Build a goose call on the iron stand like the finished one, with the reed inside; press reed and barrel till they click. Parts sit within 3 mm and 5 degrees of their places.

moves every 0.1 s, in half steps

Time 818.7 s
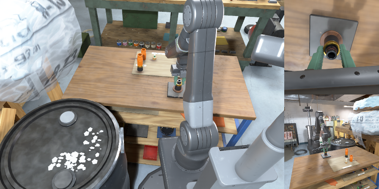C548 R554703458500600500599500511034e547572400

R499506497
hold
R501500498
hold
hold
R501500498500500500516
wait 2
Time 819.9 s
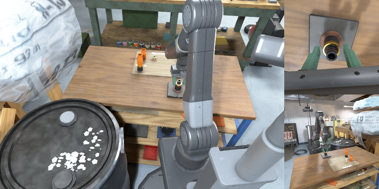C548 R554704458500600500599500511050e547572401

R500466500
R498452504
R493446510500502500500
R486452529500504500500
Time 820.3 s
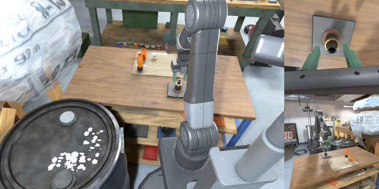C548 R553695459500600500599500511050e548570395

R475466557500504500500
R465482579500506500500
R461492588500508500500
R457496590500508500500
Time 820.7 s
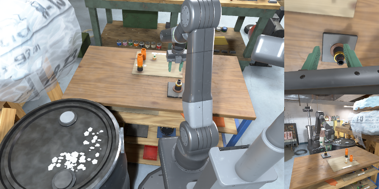C548 R548690472500600500600500507050e545573403

R457500590500506500500
R459500591502506501500
R459500591502506501500
R459500591502508501500
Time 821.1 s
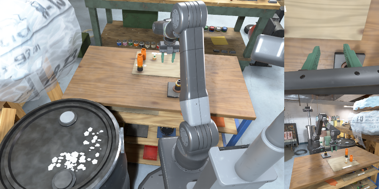C548 R538690495500600500600500501050e540583416

R461500592502508501500
R461502592502506501500
R461504592502506501500
R461512588500506500500
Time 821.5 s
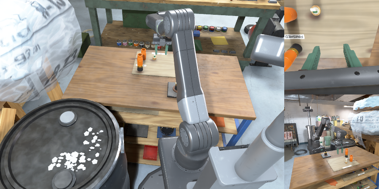C548 R529691516500600500600500496050e535596430

R462522581500508500500
R467526566502506501500
R477524549502504501500
R488516530502502501500
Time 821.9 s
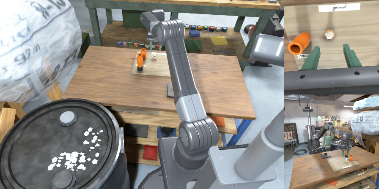C548 R522696531500600500600500492050e530613442

hold
R500500500
hold
hold
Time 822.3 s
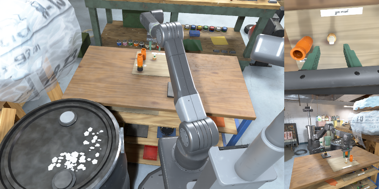C548 R521698533500600500600500491050e530615443

R502524501
R502548501
R503550499
R501534498
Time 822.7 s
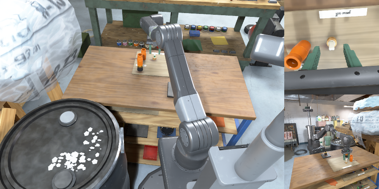C548 R521706533500600500600500491050e530618445

R501516498
hold
hold
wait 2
R502498496500502500460
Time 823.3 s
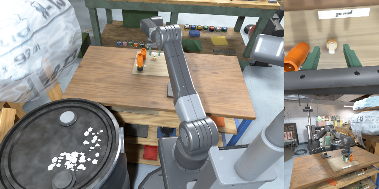C548 R521708533500600500600500491050e530619445

R502498496500502500460
R501498498500500500460
hold
R501498498500500500460
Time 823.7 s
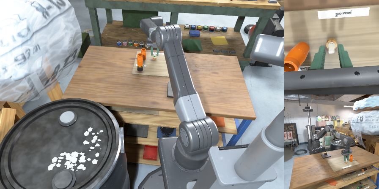C548 R521708533500600500600500491016e530619445

R501498498500500500473
hold
hold
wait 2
R501478498
